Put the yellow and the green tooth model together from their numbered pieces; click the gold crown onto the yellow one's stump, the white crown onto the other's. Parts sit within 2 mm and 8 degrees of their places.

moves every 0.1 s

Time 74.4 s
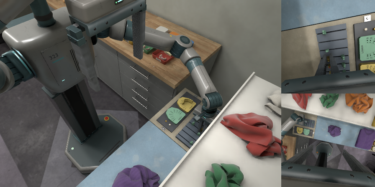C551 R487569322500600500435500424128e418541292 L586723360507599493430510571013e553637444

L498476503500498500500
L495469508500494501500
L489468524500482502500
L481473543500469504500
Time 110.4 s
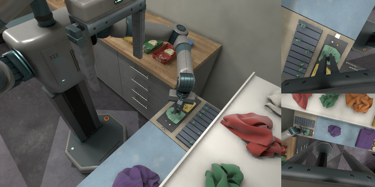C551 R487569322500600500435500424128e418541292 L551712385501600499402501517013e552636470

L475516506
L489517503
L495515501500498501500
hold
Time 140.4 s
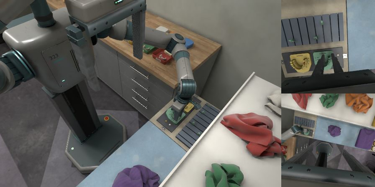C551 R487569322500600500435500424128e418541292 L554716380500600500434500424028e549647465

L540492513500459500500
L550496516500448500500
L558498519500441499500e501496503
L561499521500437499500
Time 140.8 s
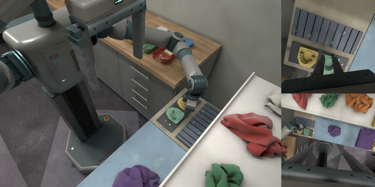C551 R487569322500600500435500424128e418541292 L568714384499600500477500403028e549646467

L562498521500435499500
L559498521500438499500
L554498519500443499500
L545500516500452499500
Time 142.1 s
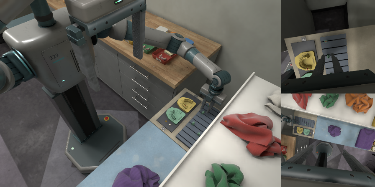C551 R487569322500600500435500424128e417541292 L597717393500600500571500429028e549646464

L499512499
L499518500
L499518500500500500496
L499513500
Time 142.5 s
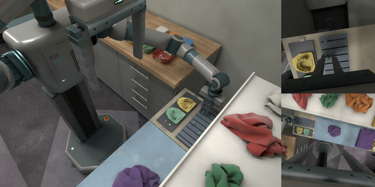C551 R487569322500600500435500424128e418541292 L597721393500600500571500429024e549648464

L499508500
hold
hold
hold
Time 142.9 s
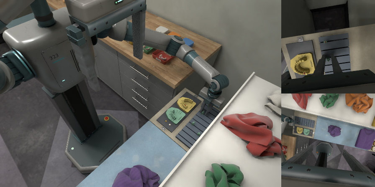C551 R487569322500600500435500424128e418541292 L597724393500600500571500429024e548649463

L498499500500500500496
hold
L498499500500500500494
hold
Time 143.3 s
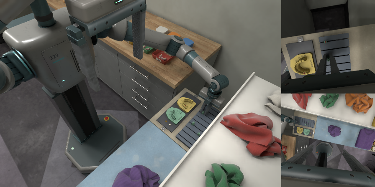C551 R487569322500600500435500424128e418541292 L597724393500600500571500429014e548649463

L499498500500500500495
hold
L499498500500500500495
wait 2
L498493500e502495498
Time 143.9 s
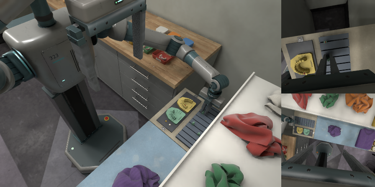C551 R487569322500600500435500424128e418541292 L597724393500600500571500429013e548649463

L498486500
L496476500500501499500
L491470501500504500500
L476469501500511500500
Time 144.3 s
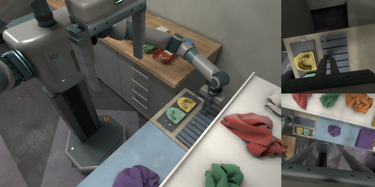C551 R487569322500600500435500424128e418541292 L597719393500600500570500428013e549647465

L458473501501519500500
L437483500501528500500
L423491501501535500500
L415496501500539501500e494500525
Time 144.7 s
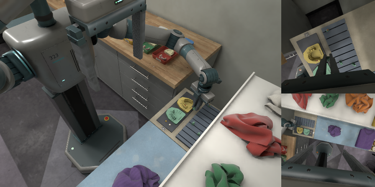C551 R487569322500600500435500424128e418541292 L579712393502600500546499411013e548645472

L416499502500538502500
L428502502500532502500
L444506501500525502500
L464512501500516501500
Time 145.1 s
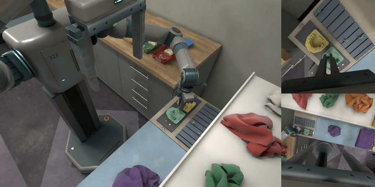C551 R486569322500600500435500424128e418541292 L558713394501600500514500401013e547645478

L480516500
L491516500
L496513500
L498508500
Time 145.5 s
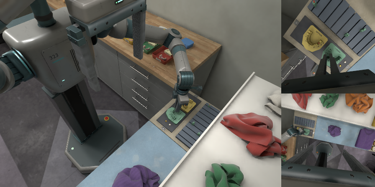C551 R487569322500600500435500424128e418541292 L555718394500600500509500400013e546648479

hold
hold
hold
L499499500
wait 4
L498499500
L497499500
L497500500
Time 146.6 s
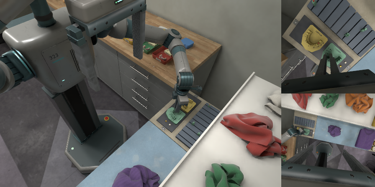C551 R487569322500600500435500424128e418541292 L554719394500600500509500400013e545648479

L498502500
L499504500
L499505500
L498506500
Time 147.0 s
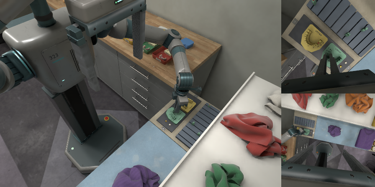C551 R487569322500600500435500424128e418541292 L554720394500600500509500400013e545649479

L498506500
L498507500
L499505500
hold
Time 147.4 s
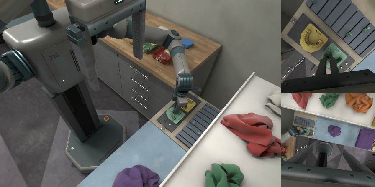C551 R487569322500600500435500424128e418541292 L554722394500600500510500400013e545650479

hold
hold
hold
L499500500500500500515
hold
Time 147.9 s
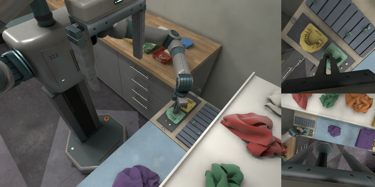C551 R487569322500600500435500424128e418541292 L554722394500600500510500400027e545650479

hold
hold
L498497500
L498493500
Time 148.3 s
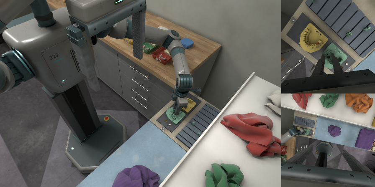C551 R487569322500600500435500424128e418541292 L554722394500600500509500400028e545650479

L499487499
L501480497500498500500
L506475494501494500500
L519478483501483500500
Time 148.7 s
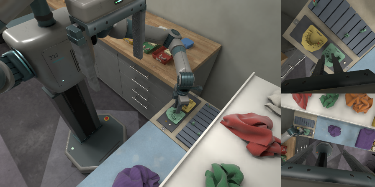C551 R487569322500600500435500424128e418541292 L555717393500600500513500401028e546648478

L534484470500471500500
L547492458500460500500e510503449
L555497453500454500500
L551500456500457499500
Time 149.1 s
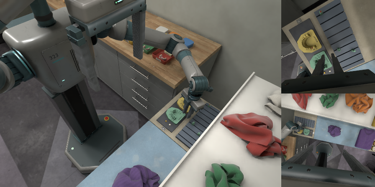C551 R487569322500600500435500424128e418541292 L567715383499600500544501410028e548649466

L542503464500465499500
L526505477500477498500
L514505488
hold
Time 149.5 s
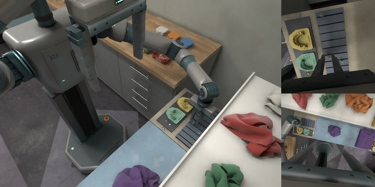C551 R487569322500600500435500424128e418541292 L578716374499600500570501429028e549650454

L501502499
hold
L499500500500500500500
hold
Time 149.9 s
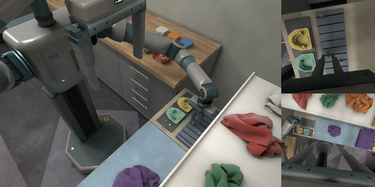C551 R487569322500600500435500424128e418541292 L578717374500600500571500429028e549650454

hold
L499505500
L498512500
L498517500
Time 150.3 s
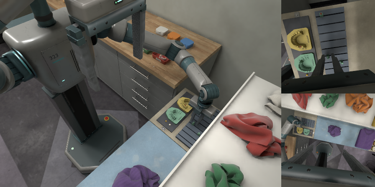C551 R487569322500600500435500424128e418541292 L578719374500600500571500429028e548651453

L497518500500500500496
L498513500
L498508500
hold
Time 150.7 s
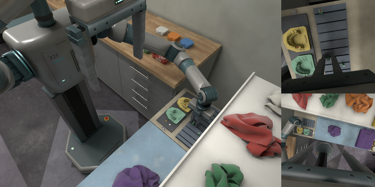C551 R487569322500600500435500424128e418541292 L578723374500600500571500429024e547653453

hold
hold
L498499500500500499496
hold
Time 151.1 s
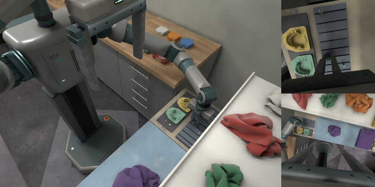C551 R487569322500600500435500424128e418541292 L578724374500600500571500429020e547653453

L499499500500500500494
L499499500500500500500
L499499500500500500495
hold
L498499500500500500495
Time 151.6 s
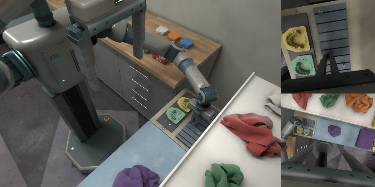C551 R487569322500600500435500424128e418541292 L578724374500600500571500429013e547653453

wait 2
L499493500
L499486501
L498475501500502500500
L495469504500506500500
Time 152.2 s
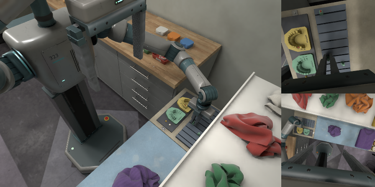C551 R487569322500600500435500424128e418541292 L578721374500600500570500429013e548652454

L487468510500518500500
L479472518500531500500
L469481528500546500500e502486534
L462490535500556500500e500486541
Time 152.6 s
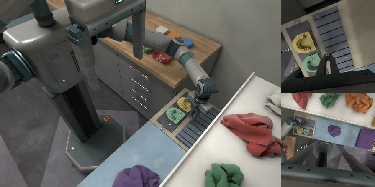C551 R487569322500600500435500424128e418541292 L573712378500600500550500413013e549648460

L459496538501561500500
L459499536501560501500
L464502530501552501500
L472506523501540501500
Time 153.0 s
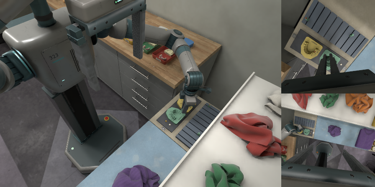C551 R487569322500600500435500424128e418541292 L563712388501600500497500400013e548645473

L482512514500525501500
L490516507500513501500
L495516503
L498513501
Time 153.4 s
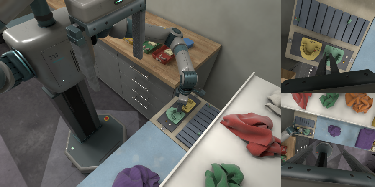C551 R487569322500600500435500424128e418541292 L558716393500600500469500405013e547645477

L499509500
L499504500
hold
hold
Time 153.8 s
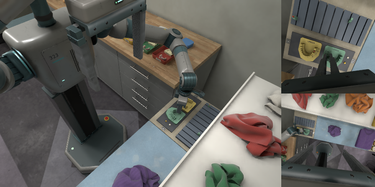C551 R487569322500600500435500424128e418541292 L558718393500600500468500405013e547646477

hold
L498499500
L498499501
L497500501
hold
L498502500
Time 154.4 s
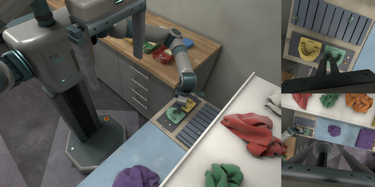C551 R487569322500600500435500424128e418541292 L557719393500600500468500405013e547647477

L499503500
L499505500
L499506500
L498506500
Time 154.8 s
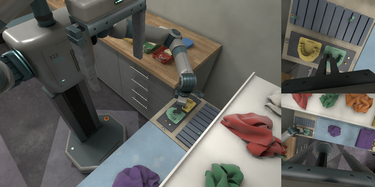C551 R487569322500600500435500424128e418541292 L557720393500600500468500405013e546647477

L498507500
L499505500
L499503500
L499501500
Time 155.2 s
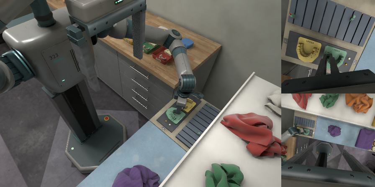C551 R487569322500600500435500424128e418541292 L557722393500600500468500405013e546648477

hold
hold
L499500500500500500515
hold
hold
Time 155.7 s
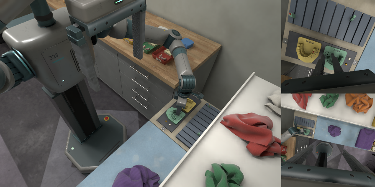C551 R487569322500600500435500424128e418541292 L557722393500600500468500405028e546648477

hold
L498495500
L498490500
L500483500
L502477501500498500500
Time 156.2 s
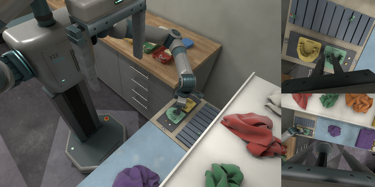C551 R487569322500600500435500424128e418541292 L557721393500600500468500405028e546647477

L512476503500492500500
L527480507500483500500
L546487512500472500500
L563493517500461500500e504491498
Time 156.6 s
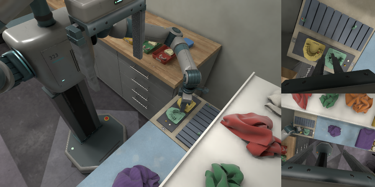C551 R487569322500600500435500424128e418541292 L562715394500600500478500403028e547645478

L576496520500453500500
L584497522500448499500
L585497522500448499500
L581497522501450499500
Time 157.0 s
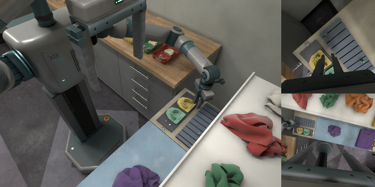C551 R487569322500600500435500424128e418541292 L585714400499600500525500403028e548643476

L569499519501457499500
L554502515501466499500
L536505510500477498500
L520506505500487498500
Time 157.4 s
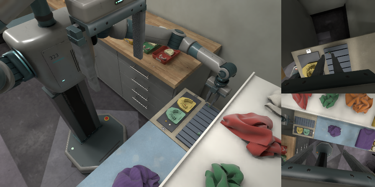C551 R487569322500600500435500424128e417541292 L606714405498600500565501424028e550642468

L508506502500494498500
hold
hold
hold
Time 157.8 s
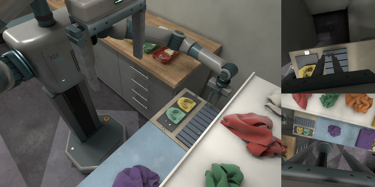C551 R487569322500600500435500424128e417541292 L610716406500600500571500429028e550643467

hold
L499505500
L499512500
L499517500
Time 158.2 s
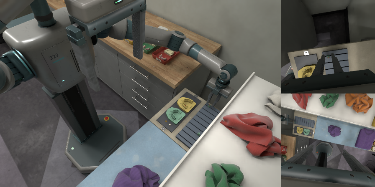C551 R487569322500600500435500424128e417541292 L610719406500600500571500429028e550644467

L499518500500500500496
L499513500
L498509500
hold
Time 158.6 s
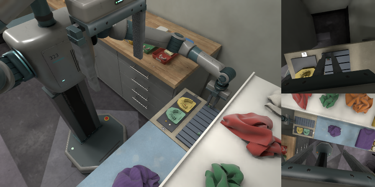C551 R487569322500600500435500424128e417541292 L610723406500600500571500429024e549646465

hold
hold
L498498500500500500496
hold
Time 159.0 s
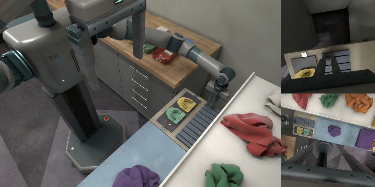C551 R487569322500600500435500424128e417541292 L610724406500600500571500429020e549646465

L499498500500500500494
hold
L499499500500500500495
hold
L498499500500500500496
L498499500500500499504
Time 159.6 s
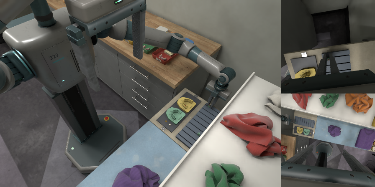C551 R487569322500600500435500424128e417541292 L610724406500600500571500429013e549646465

hold
hold
hold
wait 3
L499493500
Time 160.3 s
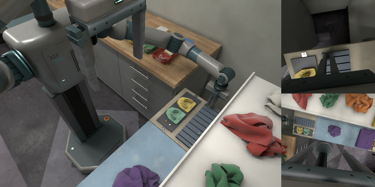C551 R487569322500600500435500424128e418541292 L610724406500600500571500429013e549646466

L498486500
L497475499500501500500
L492469498500505500500e504486505
L480468494500515500500
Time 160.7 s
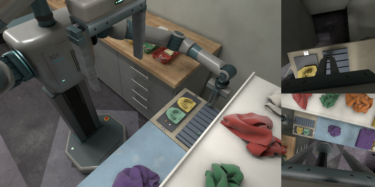C551 R487569322500600500435500424128e418541292 L610718406500600500570500428013e550644467

L464473490500527500500
L446481484500542501500
L432490480501553501500
L422496476501561501500
